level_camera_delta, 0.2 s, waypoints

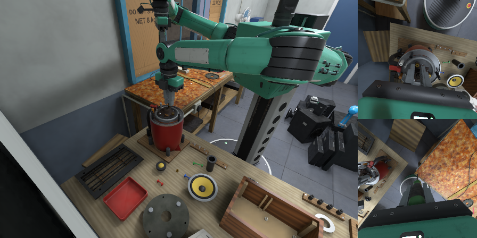R -78 201 876, 0 100 0, -22 0 97, 29. L -29 369 601, 0 100 0, 80 0 -60, 15. Base. Camera 602, 2 61 79, 100 -4 0

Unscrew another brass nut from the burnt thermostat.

R500500500500499500471 L500500500500550500500 B500500499
